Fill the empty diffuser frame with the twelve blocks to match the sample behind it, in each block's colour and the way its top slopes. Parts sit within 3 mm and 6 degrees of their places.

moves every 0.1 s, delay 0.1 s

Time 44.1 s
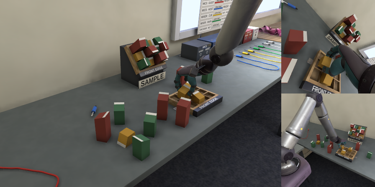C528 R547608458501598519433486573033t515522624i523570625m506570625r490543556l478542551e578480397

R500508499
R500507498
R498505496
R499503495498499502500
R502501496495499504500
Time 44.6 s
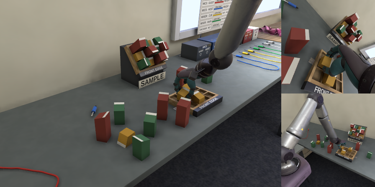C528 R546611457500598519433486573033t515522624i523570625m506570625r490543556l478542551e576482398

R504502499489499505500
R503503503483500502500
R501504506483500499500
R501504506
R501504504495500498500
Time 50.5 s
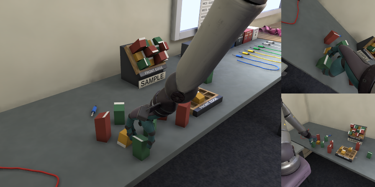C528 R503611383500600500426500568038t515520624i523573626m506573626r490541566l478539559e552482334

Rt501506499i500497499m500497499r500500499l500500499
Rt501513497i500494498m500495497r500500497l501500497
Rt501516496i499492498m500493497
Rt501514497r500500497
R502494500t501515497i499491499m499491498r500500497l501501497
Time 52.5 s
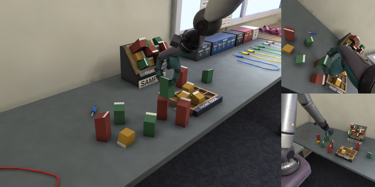C528 R528581433500600503430498571033t515522624i523570626m506570625r490542556l479541551e588460376

R534487561509502500500
R535491560509501500500
R534500559509501500500
R532512557508502500500
R526525547506502500500
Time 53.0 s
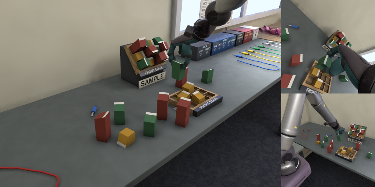C528 R541577458501599515431490572033t515522624i523570626m506570625r490542556l479541551e597463388

R518535532504502500500e490526531
R511536517e484524523
R505531507
R502522502
R501514500
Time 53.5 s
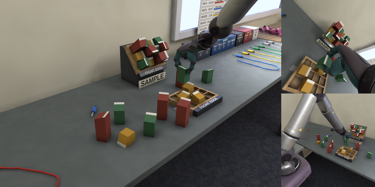C528 R547590470501598519432487573033t515522624i523570626m506570625r490542556l479541551e592471398

hold
hold
hold
hold
R501512501499499502500
R501524503499499503500
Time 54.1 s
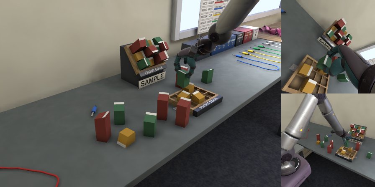C528 R547594470501598519432486572033t515522624i523570626m506570625r490542556l479541551e591473399

R501529504
R500524504
R500516501
R501511500
R499506497
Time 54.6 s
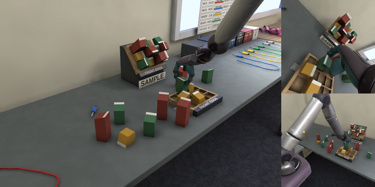C528 R547603471498598518432486572033t515522624i523570626m506570625r490542556l479541551e590480405

R498502496499500501500
R501501495496499503500
R506501498492499505500
R507501502489500504500
R504501506487500501500
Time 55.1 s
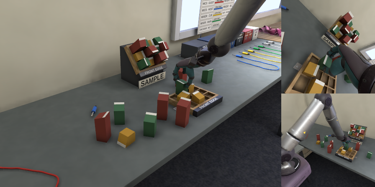C528 R547605470495599513432487572033t515523624i523571626m506571625r490542556l479541551e598481410

R500502507487500498500
R499503507488500497500
R500503506
R501503505
R500504502
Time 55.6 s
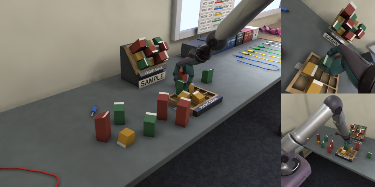C528 R547606473497600498432499574033t515523624i523571626m506571625r490542556l479541551e610486417

R500506501501500500500
R500505500501500500500
hold
hold
hold
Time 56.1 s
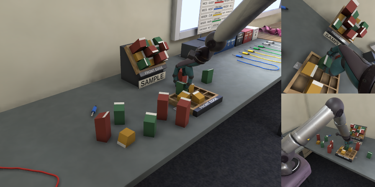C528 R547608473497600498432499574033t515523624i523570626m506571625r490542556l479541551e609488417

hold
hold
R500500499
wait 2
R500501499t500508499i500495499m500497500
Rt500501500i500500501m500499500
Rt500498500i500502500m500502500
R500498499t500496500i500504500m500504500
R499489498500503500500t500490500i500512499m500511500r500499502l500499502
R496477495500506499500t500488500i500512499m500511500r500499504l501498503
R486468486499510498500t500492500l500499505
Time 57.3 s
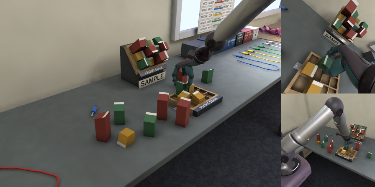C528 R547606473497600498434500575053t515513624i524581626m506581626r490541558l479540553e607485415

R476465477498513497500t500497500i500502500r500499506l500499503
R463470466496515496500
R454477460495517495500r500499505l500500502
R448485455494519494500r500500502
R445489453494519494500r500500502e433499441
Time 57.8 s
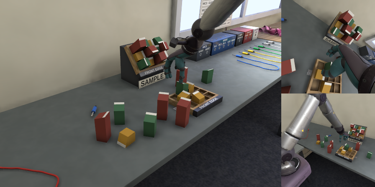C528 R530594458502600491455509589059t514510624i524583625m506584625r491540565l478539557e582474395

R444492451494519495500l501500502e442505445
R445494450495519496500e451509449
R446495450497519498500
R447495450499520499500l500500501
R447494450502519500500
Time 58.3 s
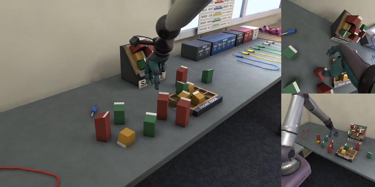C528 R509592439503599485478515596059t514510624i524583625m506584625r491540566l479539559e561477372

R447495449504519500500
R447494449507519501500
R447494449508519500500
R447494449509519500500
R448495450508519499500
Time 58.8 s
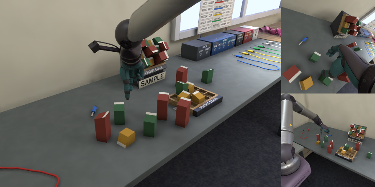C528 R487590418500600493506507600059t514510624i524583625m506584625r491540566l479539560e548488350

R453498455507517499500
R461502462505515500500
R473508473502511500500
R484512483501508500500
R493511492
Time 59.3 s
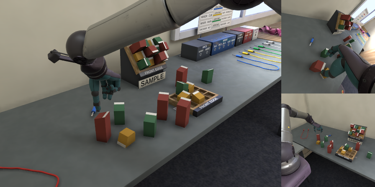C528 R471592404500600500526500597059t514510624i524583625m506584625r491540566l479539560e540503342

R498508497500503500500
hold
R502501500
hold
hold
hold
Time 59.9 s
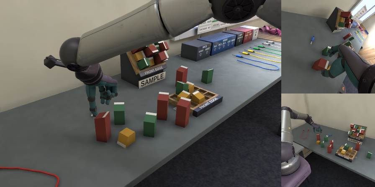C528 R470594403500600500528500596059t514510624i524583625m506584625r491540566l479539560e539506342

hold
R502498500
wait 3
R503506501
R505514502
R505522502
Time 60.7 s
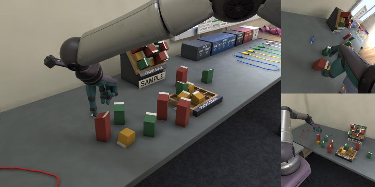C528 R471595403500600500528500596059t514510624i524583625m506584625r491540566l479539560e539506342

R504524501
R503519500
R502513500
hold
R501502500
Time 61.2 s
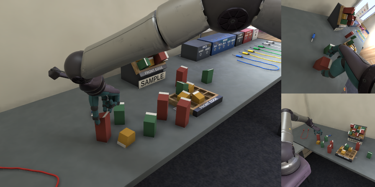C528 R472603404500600500528500596059t514510624i524583625m506584625r491540566l479539560e538510342

hold
hold
hold
R502499500t501506500i500494500m500494500
Rt501513500i500488500m500488500
Ri500488500m500488500
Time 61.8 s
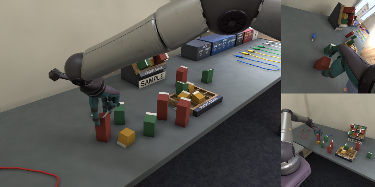C528 R472603404500600500528500596053t515513624i524580626m506581625r491540566l479539560e538510343

Rt500507500i500497500m500496500
Rt500503499i500498499m500498499r499500499
Rt500509498i499495499m500495498r500500497l500500498
Rt501515496i499491498m500492497
Rt501515497r500500497l501500497
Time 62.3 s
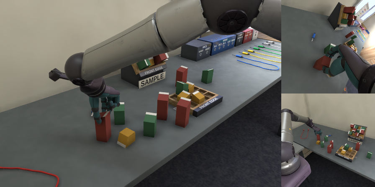C528 R472603404500600500528500596034t515522624i523572625m506572625r490540565l479539559e538510342

R501498500500499500500t501515497i499492498m499492498r500500497
R501493500500496500500r500500497l501501497
R502488501500492501500r500500497
R503480502499487501500i500492499r500500497l500500498
R505475503499483501500r500500497l500500498
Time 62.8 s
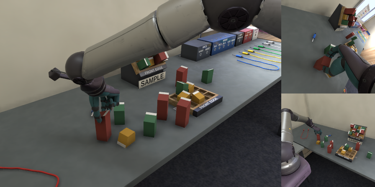C528 R472601404500600500523500597033t515523624i523571625m506571625r490540560l479540555e539506342

R508471507498480500500
R512470510497477500500
R515470514495476500500m500493498r499501498l500501498
R518472517495475500500
R520475519494475500500
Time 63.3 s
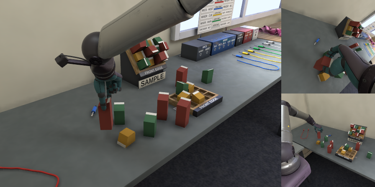C528 R475590408501600496493504600033t515523624i524571625m506571625r490540557l479541552e547489345

R521478521494476499500r500502499l500501499
R522481522493476498500
R523483523493476498500
R524485523494476498500
R525487523494475498500
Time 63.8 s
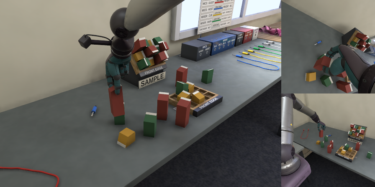C528 R484582416506599487459514590033t515523624i524571625m506571625r490542556l478542551e558476361

R525488523495475497500
R525489524495475497500
R525490524496475497500
R525491524497475498500
R526491524498475498500
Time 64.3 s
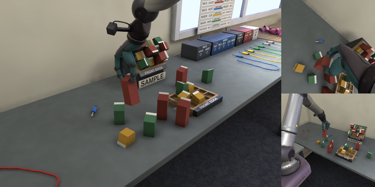C528 R494578426516598485431522569033t515523624i524571625m506571625r490542556l478542551e571472380

R526491525499475499500
R526491524499475499500
R526492524500475499500
R526492524500474499500
R527492524500474499500
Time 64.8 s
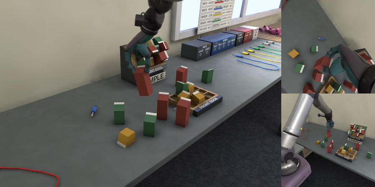C528 R504575436522597490412524541033t515523624i524571625m506571625r490542556l478542551e584473394

R527492524499475500500
R527492523499475501500
R527491523499475502500
R527492523498475502500
R527492524497475502500e528521529
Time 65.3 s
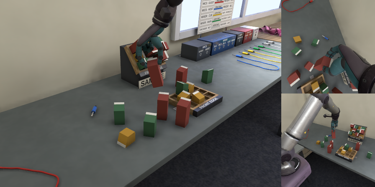C528 R515572446524597499403524506033t515523624i524571625m506571625r490542556l478542551e597477405

R527492524496475502500e524524528
R527492524495475503500
R527493524495475503500
R527495524494475502500
R527498524494476501500
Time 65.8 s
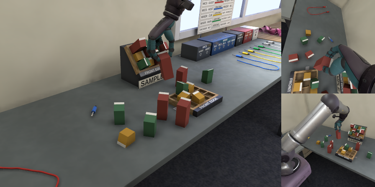C528 R525569457521598501407520470033t515523624i524571625m506571625r490542556l478542551e605487416

R525504523493476501500
R523511521493476500500
R517518515494478500500
R510521508496482500500
R505521503498488500500
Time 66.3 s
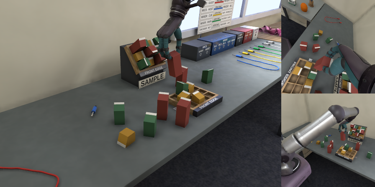C528 R534573466519598499422515439033t515523624i524571625m506571625r490542556l478542551e602502423

R502519500499493500500
R501515500
R501509499
R500504499
hold
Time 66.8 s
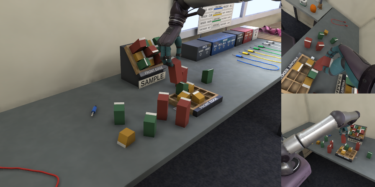C528 R535580466519598499428514432033t515523624i524571625m506571625r490542556l478542551e600506424

hold
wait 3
R500499498
hold
hold
hold
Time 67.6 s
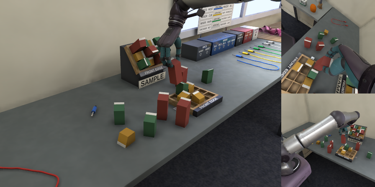C528 R535580466519598499428514432033t515523624i524571625m506571625r490542556l478542551e600506424

hold
R501510500498500499500
R501522501496500499500i499491498m500494499r500501500
R502534501
R502538501
R503533500499500500500
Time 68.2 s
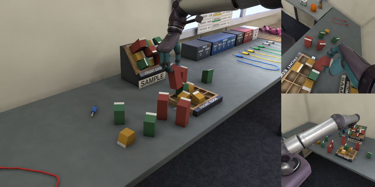C528 R535589466520598495428512432033t515523624i524571625m506571625r490543556l478542551e598513426

R502525499
R502516499
R501511499
R498506501
R496502501501500501500
